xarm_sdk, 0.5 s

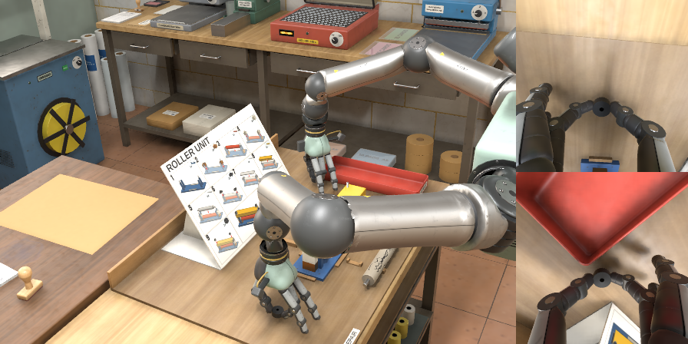R 661 -243 898, 0 0 -100, -81 58 0, 21, tips 0 -20 144, 23 79 145, 0 18 146, -23 79 145. L 477 327 898, 0 0 -100, 100 0 0, 21, tips 0 20 144, 23 -79 145, 0 -19 146, -23 -85 142. Base. Camera -54 1201 1825, 47 -73 -49, -86 -51 -5
right.set_servo_cartesian([660.9, -243.2, 898.1, -179.9, -0.1, -125.5])
right.set_gripper_position(141)
right.move_thumb(0.0, -20.2, 144.2)
right.move_index(23.0, 79.0, 144.8)
right.move_middle(0.0, 18.4, 145.9)
right.move_ring(-23.0, 78.7, 145.0)
left.set_servo_cartesian([476.8, 326.8, 897.5, -179.9, 0.2, 90.3])
left.set_gripper_position(140)
left.move_thumb(0.0, 19.7, 144.5)
left.move_index(23.0, -78.8, 144.9)
left.move_middle(0.0, -18.8, 146.0)
left.move_ring(-23.0, -85.1, 142.1)
base.move(0.0, 0.0, 0.0)

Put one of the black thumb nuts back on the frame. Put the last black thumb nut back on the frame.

right.set_servo_cartesian([659.4, -243.3, 968.2, -180.0, -0.1, -86.9])
right.set_gripper_position(40)
right.move_thumb(0.0, -0.8, 136.0)
right.move_index(23.0, 79.2, 144.8)
right.move_middle(0.0, -10.9, 131.6)
right.move_ring(-23.0, 78.9, 145.0)
left.set_servo_cartesian([476.3, 326.7, 967.3, -179.8, 0.1, 123.1])
left.set_gripper_position(41)
left.move_thumb(0.0, 0.1, 136.0)
left.move_index(23.0, -77.7, 144.9)
left.move_middle(0.0, 11.2, 131.4)
left.move_ring(-23.0, -82.6, 143.4)
base.move(0.1, 0.0, 0.0)
